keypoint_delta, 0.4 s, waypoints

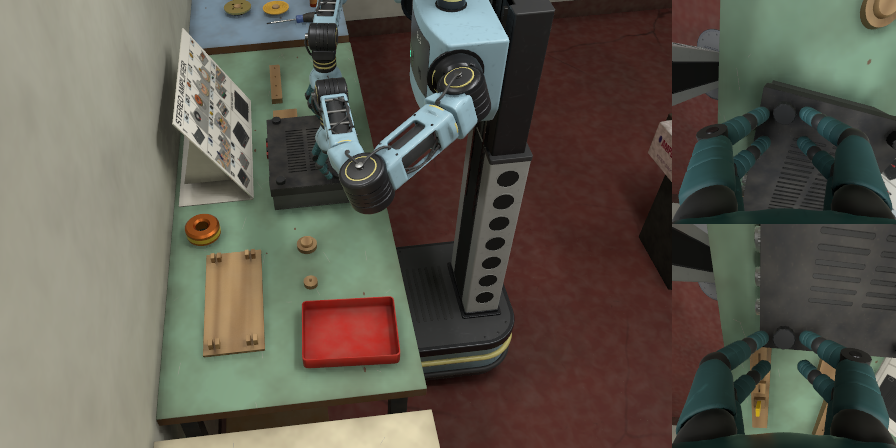R -67 1111 1474, 0 100 0, -98 0 -21, 32, tips 19 -24 132, 19 24 131, -19 23 131, -19 -23 131. L -45 1111 1237, 0 100 0, -94 0 -34, 31, tips 19 24 131, 19 -23 131, -19 -23 131, -19 23 131. Base. Camera 2030, -3 73 68, 100 4 0

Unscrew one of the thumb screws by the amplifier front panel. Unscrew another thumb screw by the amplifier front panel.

R518501494483500444517500555t500500499i500501500m500500500r500500500 L520499494511501554487501448t500500500i500500500m500500500r500500500 B500500500
